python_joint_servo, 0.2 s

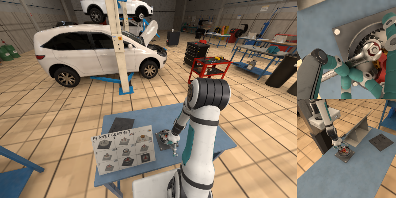R joints 23 25 135 24 24 27, 392 -97 76, 1 17 -99, 31 -94 -16, 2, tips 0 -7 128, 91 -30 144, 7 8 132, -6 7 130, -91 -30 145. Torso joints 805. Base. Camera 26 166 883, 76 -18 -63, -23 -97 0
arm.servo_j([0.402, 0.445, 2.364, 0.411, 0.417, 0.470])
arm.gripper.move(0.002)
arm.move_thumb(0.000, -0.007, 0.128)
arm.move_index(0.091, -0.030, 0.144)
arm.move_middle(0.007, 0.008, 0.132)
arm.move_ring(-0.006, 0.007, 0.130)
arm.move_little(-0.091, -0.030, 0.145)
torso.move(0.805)
base.move(0.000, 0.000, 0.000)

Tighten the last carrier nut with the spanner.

arm.servo_j([0.409, 0.441, 2.372, 0.412, 0.414, 0.461])
arm.gripper.move(0.000)
arm.move_thumb(0.000, -0.007, 0.129)
arm.move_index(0.090, -0.029, 0.145)
arm.move_middle(0.003, 0.005, 0.128)
arm.move_ring(-0.004, 0.006, 0.129)
arm.move_little(-0.089, -0.029, 0.145)
